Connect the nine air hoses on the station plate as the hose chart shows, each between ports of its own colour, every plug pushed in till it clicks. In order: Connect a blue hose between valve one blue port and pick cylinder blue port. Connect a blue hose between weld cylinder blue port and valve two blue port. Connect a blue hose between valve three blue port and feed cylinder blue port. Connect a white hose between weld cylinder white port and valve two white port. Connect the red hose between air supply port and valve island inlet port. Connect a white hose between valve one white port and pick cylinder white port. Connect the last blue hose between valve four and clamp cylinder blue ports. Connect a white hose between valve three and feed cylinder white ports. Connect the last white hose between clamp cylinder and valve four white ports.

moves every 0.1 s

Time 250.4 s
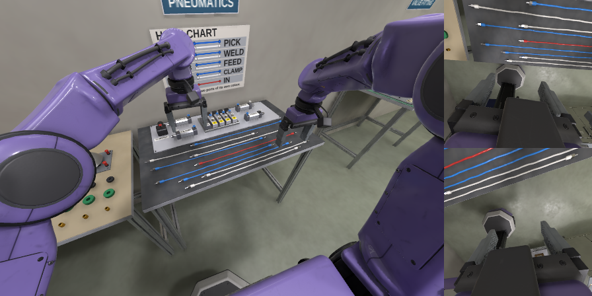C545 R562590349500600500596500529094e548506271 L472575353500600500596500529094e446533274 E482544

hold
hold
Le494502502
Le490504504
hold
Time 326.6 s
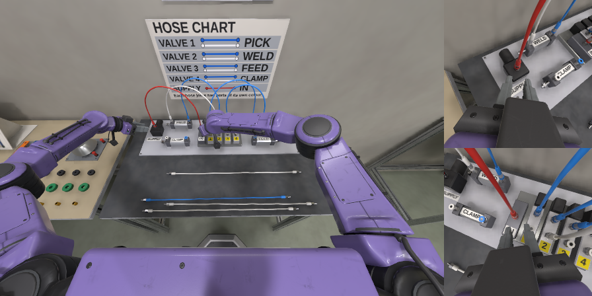C555 R478646379471584547585500553026e559570308 L396645387545573552576500435026e379578279 E500554

R534493472482487488500 L486495462486511513500
R540495471483485488500 L490496461484512515500
R546495470484485488500 L494497459484512516500
R553496468485485487500e535492495 L498497458484512517500
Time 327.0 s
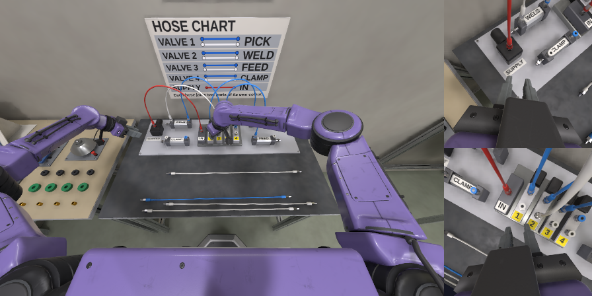C555 R490644369478594526576500565026e568566308 L392643374538586535567500426026e375572274 E500554

R558497468486485486500e535492494 L503498457485512518500
R564499468486485485500e536492492 L508499458486512518500
R568500468487485485500e537491490 L513501460487512518500
R571502469488486485500e537492488 L517502462488512518500e497494495
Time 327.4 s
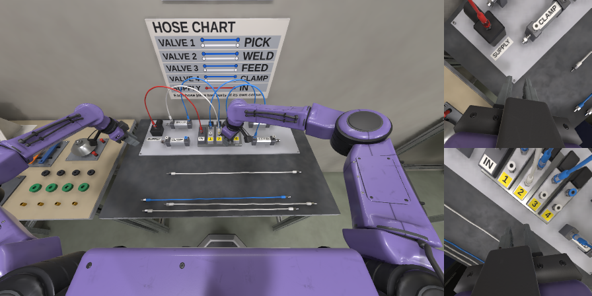C555 R509644359489599510564499577026e579564305 L394644361524596517557501418026e373567271 E500554

R571503470489486485506e536492487 L521503464488512518506e501494500
R572504472490487485500e535493485 L526503466489511517500
R573505473490487485500e534495484 L529504468490511517500
R573506475491488485500 L532505471491511517500
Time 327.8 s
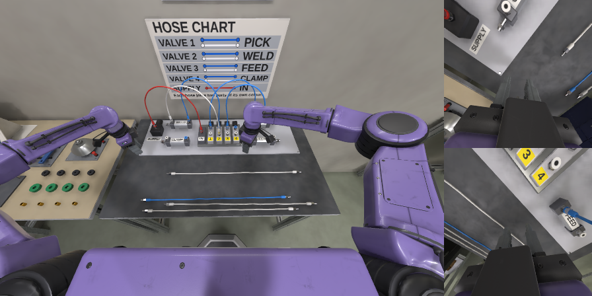C555 R532644350504600498552499586032e591562301 L401645350506600503546500411032e374565271 E500554

R574508475491488485500 L534506473492511518500
R574509477492487484500e529497482 L535507474492511518500
R575510478492487484500e527499482 L536508476492511519500
R574511479493486483500e526502482 L538508477493511519500
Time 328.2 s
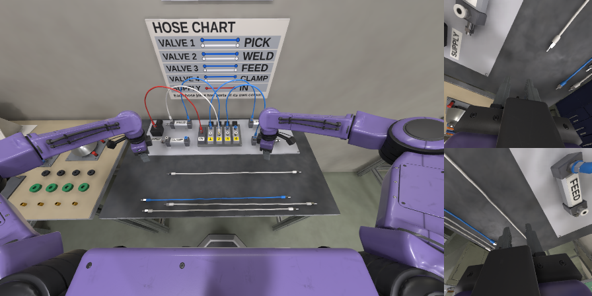C555 R556647342521597492539499592032e601561295 L412647341486599495534500406032e378562278 E500554

R574512480493486482500e523503483 L540509479493511520500
R569513481494485481500 L540511481494512521500
R563514483495485480500 L537513483494512522500
R555514487496485480500 L533514486495512522500
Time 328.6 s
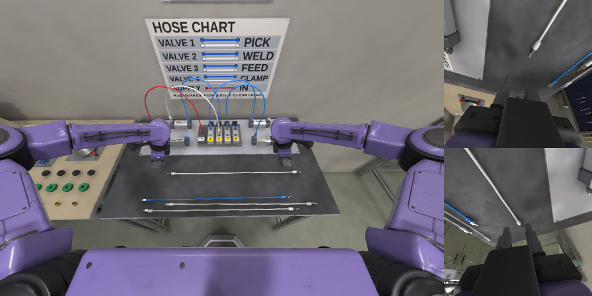C555 R578651336541591490524500597032e608562289 L425650335462592492522500402032e391558291 E500554

R547515490497485480500e504507498 L528515489496512522500e555502537
R536516492498485480500e497509504 L522516492497513522500
R526517494498485480500e493511508 L518517495498512521500
R516516497499487483500e489510511 L513515497499511518500
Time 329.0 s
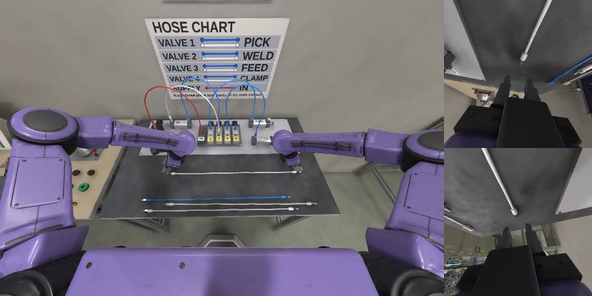C555 R591656333561579496507500600032e608564289 L433655331440580495508500400032e408559302 E500554

R510513498500490487500 L508512499499508514500
R505508499500494491500 L504508499500506509500
hold
hold
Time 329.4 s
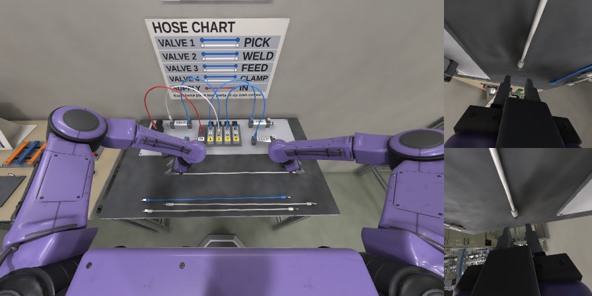C555 R594660332570571501498500600032e605566292 L435659331430571499501500400032e418562306 E500554

hold
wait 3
R501500500
R501501500
hold
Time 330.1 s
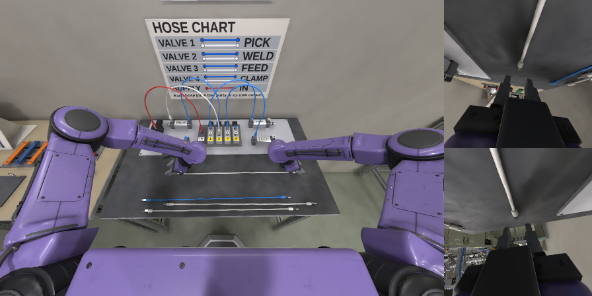C555 R594660333571571502498500600032e605566292 L435659331430571500500500400032e418562306 E500554

hold
hold
hold
R500505499500501500500 L499506500499498500500
R500510499500502500500 L499513500499497500500
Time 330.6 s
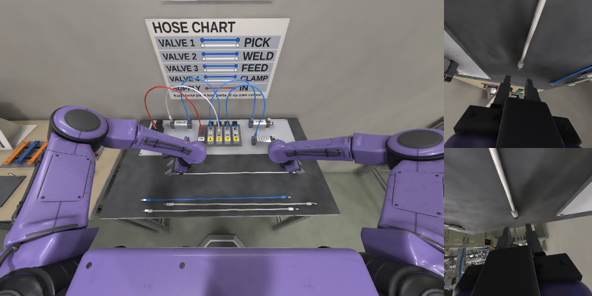C555 R594660333571571502498500600032e605566293 L435659331430571500501500400032e418562306 E500554

R500516499500503500500 L499520500499496501500
R499519500 L499522501
R499518500 L500519500
R499514500 L500515500
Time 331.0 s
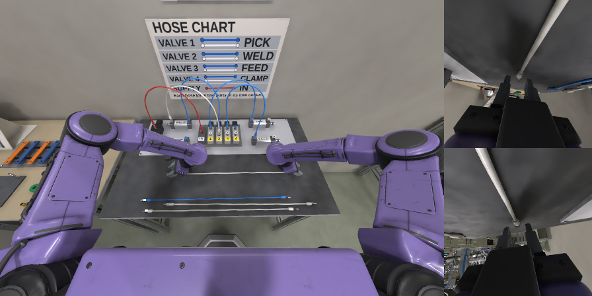C555 R594666332571570500501500600032e603569294 L435666331429570496504499400032e421567307 E500554

R500509500 L500509499e498510500
R500505499 L500506499e498508500
Le496504499
R500501500
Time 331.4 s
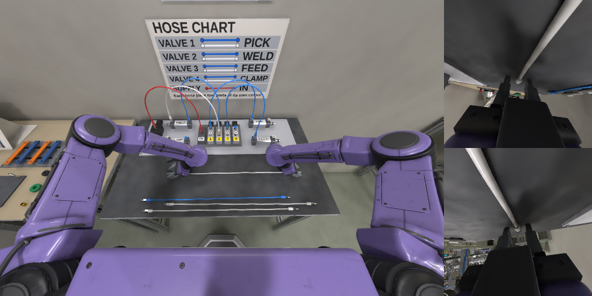C555 R594668332571570500501500600032e602571295 L435668331429570497504499400032e421569307 E500554

hold
hold
hold
R500501500500500500468 L499502500500500499468
hold
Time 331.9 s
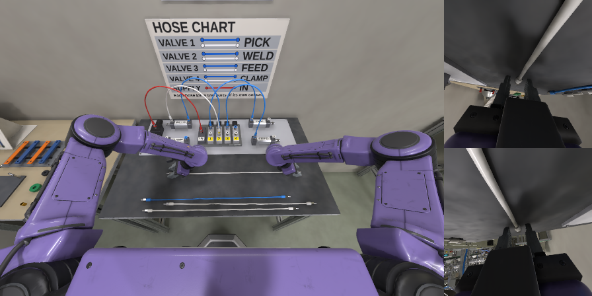C555 R594668333571570500501500600032e602570295 L435667331429570497504500400031e421569307 E500554

hold
hold
hold
hold
R500494501500502504500 L500495501500498496500
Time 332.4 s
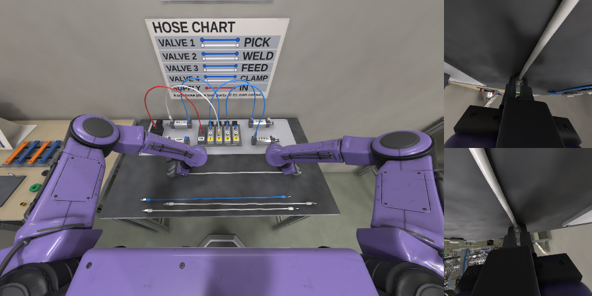C555 R594668332571570500501500600013e602570295 L435667331429571497504500400013e420569307 E500554

R500486502500503508500 L501487501500497492500
R499474502501506514500e528485477 L502474502501495486500
R499465501501508518500 L503464502501494482500
R500460501502510521500 L505459503502492479500e457473479
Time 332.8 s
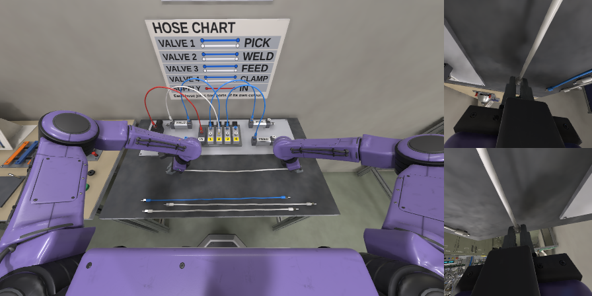C555 R594661333559581496507499600013e609567289 L436660332441581494509500400013e413564304 E500554

R502460504502511522500 L507459505503491479500e457479476
R503463507503511522500 L509462508503490479500
R503465511503512522500 L511465511504490479500
R503469514504512521500 L513468513504490479500
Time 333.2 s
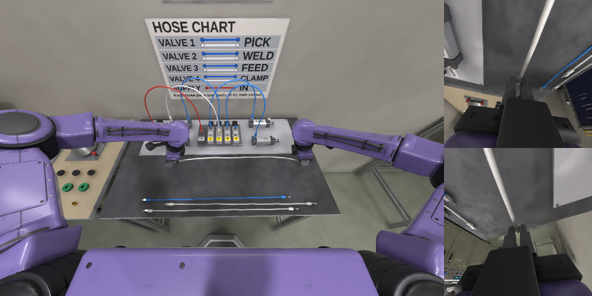C555 R595648335537593493520500598013e619563278 L438647334463593492520500402013e400557297 E500554

R503471516505513521500 L514471515505490479500
R503475519506513520500 L516474517505489479500
R503478522506513520500 L517477520506489480500
R503482526507513520500 L519481523507489480500
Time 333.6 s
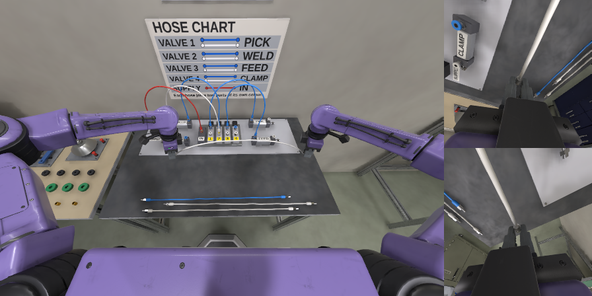C555 R595640341514599495534500594013e623562272 L444639340486599495532500405013e393555292 E500554

R502484530508514520500 L521483525508489480500e488507492
R500488533509514519500 L523486527508488480500e490509494
R497490537509514518500 L525489527509488481500e493511497
R494493539510514518500 L526492529509488481500
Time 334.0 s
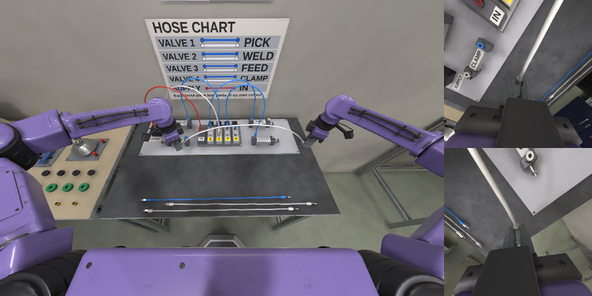C555 R595636352492600504549500587013e623563271 L451635348508600503544500410013e389557290 E500554

R492495542511514518500 L526495530510488482500
R489497544512515517500 L527497531511488482500
R487499546513515516500e493509513 L528498531511488483500
R485501547513515516500e492512514 L528500531512488483500
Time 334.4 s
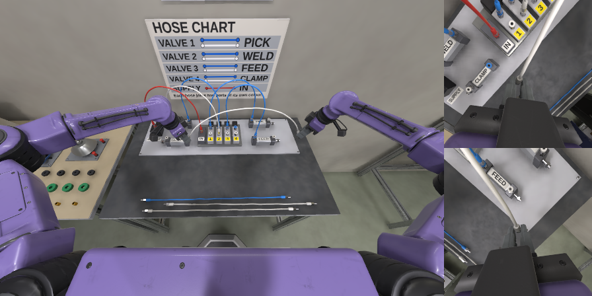C555 R591635366476595519562500578013e621564275 L460633358525595517555500417013e389560290 E500554

R483503548514515515500e491512515 L528502531512488483500
R481505550515515515500e490514515 L528505530513488484500
R479506550515515514500 L527506530514488484500
R478507550516515514500 L526507529514488485500
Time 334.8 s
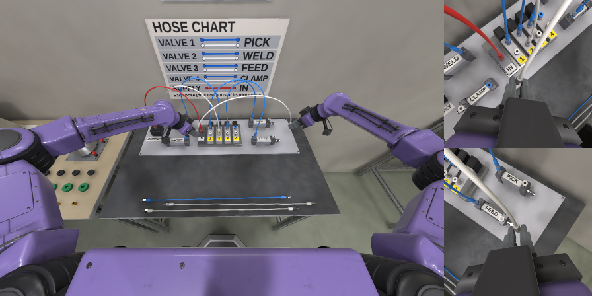C555 R585636383465586538574501567013e617568280 L469635368538586534566500425013e391564292 E500554

R476508549516515513500 L525508528514488485500
R475510549515515511500 L524510526514488486500
R474512549514514510500 L523513525513489488500
R473516550511510507500 L524516525510492491500e517519514
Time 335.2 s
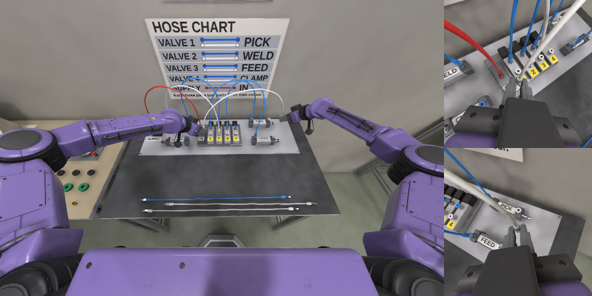C555 R578639399463574556584501554013e611573287 L476638377544574551576500434013e394568295 E500554

R472520549508507504500 L522520524507495494500
R476521540 L519520520
R481519527502502501500 L513518514
R489512514 L508511507
